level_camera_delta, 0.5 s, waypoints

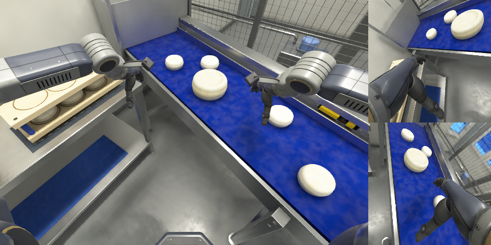R 246 434 411, -1 100 -3, 6 3 100, 96, tips 15 -31 112, 21 124 112, 4 124 114, -12 125 110, -30 121 89. L -173 433 482, 0 100 -3, -6 -3 -100, 96, tips 15 31 112, 21 -123 113, 4 -124 114, -13 -125 110, -29 -121 88. Base. Head 0 52. Camera 638, 0 78 62, 100 0 0

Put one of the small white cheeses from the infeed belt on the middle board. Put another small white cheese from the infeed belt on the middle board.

R499500501500500500500t500500500i500499500m500499501r500500500l500500500 L498501501500500500500t500500500i500499500m500500500r500500500l500501501 B467486454 E501500
